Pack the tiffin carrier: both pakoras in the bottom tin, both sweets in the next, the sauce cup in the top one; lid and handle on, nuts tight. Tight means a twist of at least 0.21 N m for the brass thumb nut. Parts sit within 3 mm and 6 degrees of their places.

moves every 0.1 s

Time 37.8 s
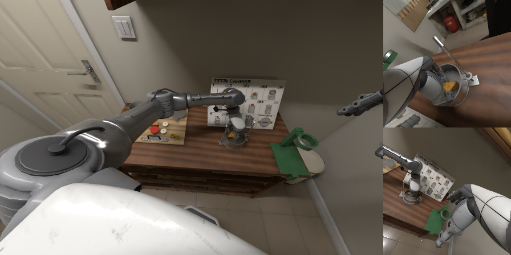C551 R601559298500600500518500598104t509490633i525612635m507613635r489613631e653538215 L559652361500600508449493586014t515469634i517427635m507452568r489454560e468586351 E525551

Lt500490498i501511498
Lt500497499i500504499
Lt500500499i500499500
Lt500501500
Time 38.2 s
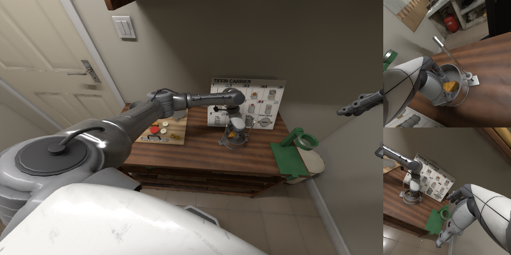C551 R601559298500600500518500598104t509490633i525612635m507613635r489613631e653538215 L559652361500600508449493586016t515471634i517426635m507452568r489454560e468586351 E525551

Li500499500
Lt500502500i500499500m500500501r500500501
Lt500503500m500501505r500502504
Lm500501506r500503507
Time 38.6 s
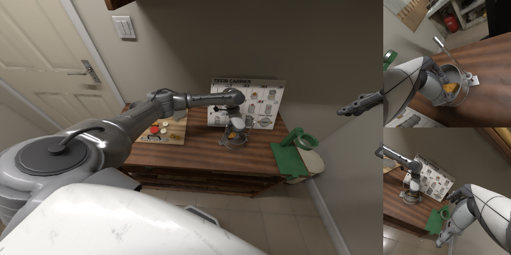C551 R601559298500600500518500598104t509490633i525612635m507613635r489613631e653538215 L559652361500600508449493586017t515472634i517425635m507453571r489455562e468586351 E525551

Lm500500506r500502507
Lt500503500m500500505
L498497500
L498490500
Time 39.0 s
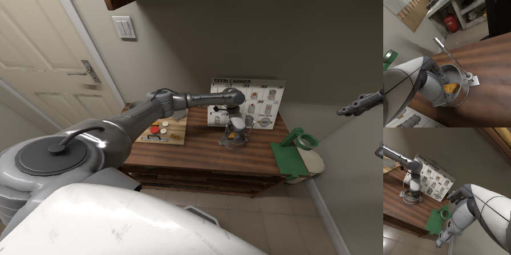C551 R601559298500600500518500598104t509490633i525612635m507613635r489613631e653538215 L559651361500600508449493586018t515473634i517425635m507453577r489456568e468586351 E525551

L498482500
L499477499r500500501
L499479498m499500502r500500502
L499486499t500499500r500500502
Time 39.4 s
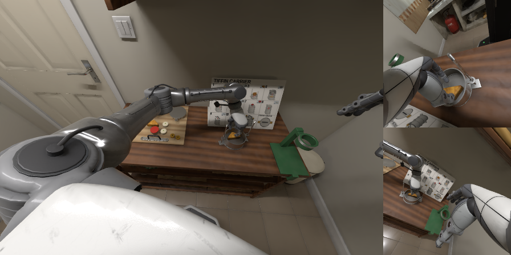C551 R601559298500600500518500598104t509490633i525612635m507613635r489613631e653538215 L559643361500600508449493586020t514475634i517425635m507453578r489456569e467582353 E525551

Lm500500502r500500502
Lm500500502
hold
hold
L504499507499500501500
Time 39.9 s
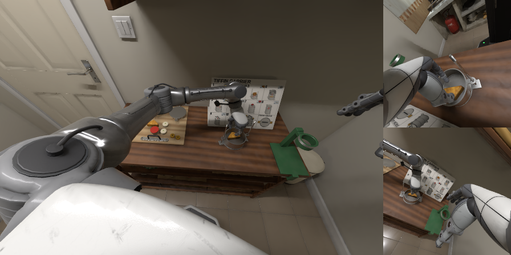C551 R601559298500600500518500598104t509490633i525612635m507613635r489613631e653538215 L559642361500600508449493586019t515474634i517425635m507453580r489456571e467582353 E525551

L510499516
L516499522499500502500
L517501524499500502500
L513509518
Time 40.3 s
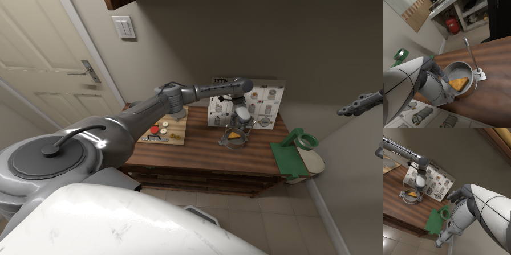C551 R601559298500600500518500598104t509490633i525612635m507613635r489613631e653538215 L565643369497600506449494586019t515474634i517425635m507453580r489456571e480579351 E525551

L507518510500500501500
L502521504
L500520501
L498517499
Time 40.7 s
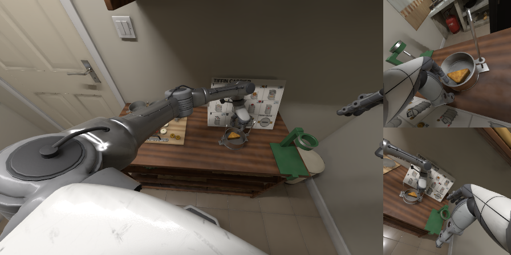C551 R601559298500600500518500598104t509490633i525612635m507613635r489613631e653538215 L567651372496600505449494586019t515474634i517425635m507453580r489456571e488580347 E525551

L498513499
L498507498
L498502497
L496500497
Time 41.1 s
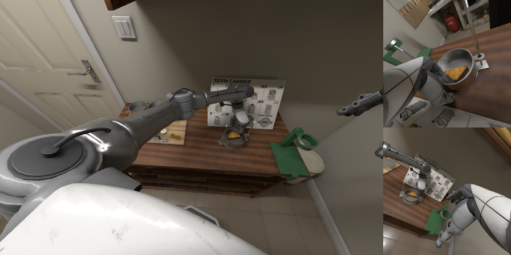C551 R601559298500600500518500598104t509490633i525612635m507613635r489613631e653538215 L567655372496600505449494586019t515474634i517425635m507453580r489456571e489582346 E525551

L496500497
hold
hold
hold
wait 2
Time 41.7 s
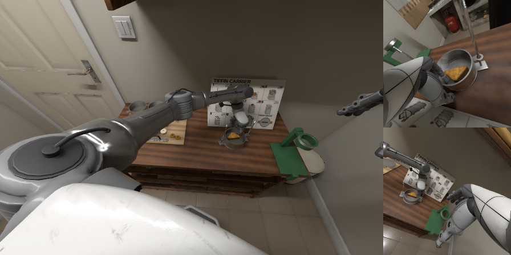C551 R601559298500600500518500598104t509490633i525612635m507613635r489613631e653538215 L566655372497600505449494586019t515474634i517425635m507453580r489456571e488583346 E525551

L498489499m500499501
L499479500e498489505
L499475500e498486507
L499477499
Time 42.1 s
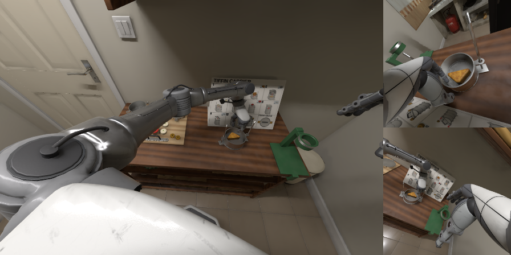C551 R601559298500600500518500598104t509490633i525612635m507613635r489613631e653538215 L566649372496600506449493586019t515474634i517425635m507453581r489456571e485579349 E525551

L499485499
Lm500501499
hold
hold
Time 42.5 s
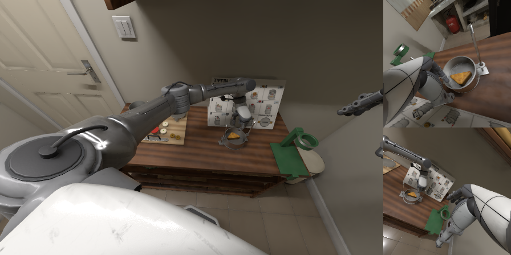C551 R601558298500600500518500598104t509490633i525612635m507613635r489613631e653538215 L567645372496600506449493586019t515474634i517425635m507453580r489456571e485578350 E525551

L495499495499500499500t499503500i499497500
L492499490497501498500t499506500i500494500
L490499488496502498500t499509500i500491500
L492500487497502498500t498511500i500489500
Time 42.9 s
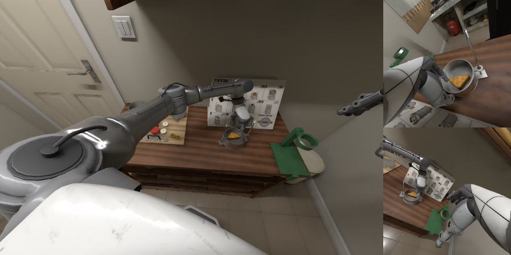C551 R601558298500600500518500598104t509490633i525612635m507613635r489613631e653538215 L565645369498600502450497587027t514479634i517419635m507453580r489456571e480580350 E525551

L493506489497501498500t498511500i499489500
L495512493t498511500i500489500
L497516496t498510500i500491500
L499516498i500494500
